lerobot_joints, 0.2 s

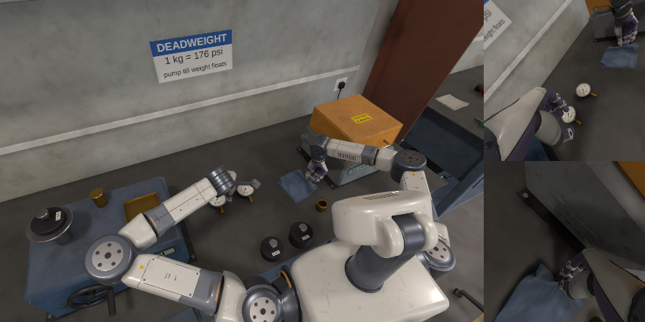R joints 90 35 -103 77 85 -81 116, 620 -205 910, -14 45 -88, 27 -84 -47, 0, tips 13 41 124, 21 51 126, 3 51 125, -12 47 122, -27 49 109. L joints 124 65 -111 129 79 -63 52, 472 206 1093, 0 -1 -100, -96 29 0, 30, tips 15 -24 124, 21 -70 125, 4 -69 125, -12 -70 122, -28 -72 109. Torso joints 706. Base. Camera -92 311 1854, 68 -18 -72, -24 -97 1
{"right_j1.pos": 90.2, "right_j2.pos": 34.9, "right_j3.pos": -103.5, "right_j4.pos": 77.4, "right_j5.pos": 84.8, "right_j6.pos": -80.6, "right_j7.pos": 116.3, "right_grip.pos": 0, "right_thumb_x.pos": 13.4, "right_thumb_y.pos": 41.2, "right_thumb_z.pos": 123.6, "right_index_x.pos": 21.0, "right_index_y.pos": 51.2, "right_index_z.pos": 125.5, "right_middle_x.pos": 3.1, "right_middle_y.pos": 51.0, "right_middle_z.pos": 125.1, "right_ring_x.pos": -12.3, "right_ring_y.pos": 47.0, "right_ring_z.pos": 122.0, "right_little_x.pos": -27.2, "right_little_y.pos": 48.8, "right_little_z.pos": 109.5, "left_j1.pos": 123.6, "left_j2.pos": 64.9, "left_j3.pos": -111.4, "left_j4.pos": 129.5, "left_j5.pos": 78.5, "left_j6.pos": -63.2, "left_j7.pos": 51.8, "left_grip.pos": 31, "left_thumb_x.pos": 14.9, "left_thumb_y.pos": -24.5, "left_thumb_z.pos": 124.1, "left_index_x.pos": 21.3, "left_index_y.pos": -69.7, "left_index_z.pos": 125.2, "left_middle_x.pos": 4.1, "left_middle_y.pos": -69.0, "left_middle_z.pos": 124.9, "left_ring_x.pos": -12.2, "left_ring_y.pos": -69.7, "left_ring_z.pos": 121.6, "left_little_x.pos": -28.0, "left_little_y.pos": -72.1, "left_little_z.pos": 108.8, "t1.pos": 705.9, "forward.pos": 0.0, "left.pos": 0.0, "turn_left.pos": 0.0}

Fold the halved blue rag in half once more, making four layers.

{"right_j1.pos": 89.0, "right_j2.pos": 35.0, "right_j3.pos": -103.0, "right_j4.pos": 76.9, "right_j5.pos": 83.9, "right_j6.pos": -80.1, "right_j7.pos": 116.0, "right_grip.pos": 0, "right_thumb_x.pos": 20.7, "right_thumb_y.pos": 77.6, "right_thumb_z.pos": 102.8, "right_index_x.pos": 19.0, "right_index_y.pos": 29.6, "right_index_z.pos": 114.5, "right_middle_x.pos": 5.0, "right_middle_y.pos": 40.4, "right_middle_z.pos": 119.0, "right_ring_x.pos": -12.3, "right_ring_y.pos": 47.8, "right_ring_z.pos": 121.6, "right_little_x.pos": -27.5, "right_little_y.pos": 49.2, "right_little_z.pos": 109.4, "left_j1.pos": 123.1, "left_j2.pos": 65.0, "left_j3.pos": -111.1, "left_j4.pos": 129.6, "left_j5.pos": 78.1, "left_j6.pos": -63.2, "left_j7.pos": 51.9, "left_grip.pos": 31, "left_thumb_x.pos": 14.8, "left_thumb_y.pos": -24.7, "left_thumb_z.pos": 124.1, "left_index_x.pos": 21.5, "left_index_y.pos": -69.8, "left_index_z.pos": 125.4, "left_middle_x.pos": 4.1, "left_middle_y.pos": -69.0, "left_middle_z.pos": 125.0, "left_ring_x.pos": -12.2, "left_ring_y.pos": -69.8, "left_ring_z.pos": 121.6, "left_little_x.pos": -27.9, "left_little_y.pos": -72.1, "left_little_z.pos": 108.8, "t1.pos": 707.8, "forward.pos": 0.0, "left.pos": -0.1, "turn_left.pos": 0.0}
